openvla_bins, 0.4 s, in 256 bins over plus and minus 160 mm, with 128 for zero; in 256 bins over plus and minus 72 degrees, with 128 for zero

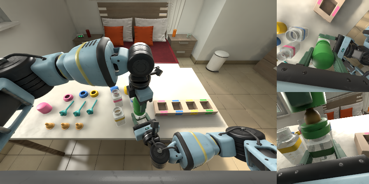R 0 115 510, -37 -57 73, 93 -28 25, 51. L 5 51 420, 0 66 75, 39 69 -61, 55. Base. Head 0 49. Camera 513, 0 -66 -75

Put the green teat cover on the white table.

128 128 128 128 128 128 93 96 104 113 129 139 140 101 128 128 128 128 128
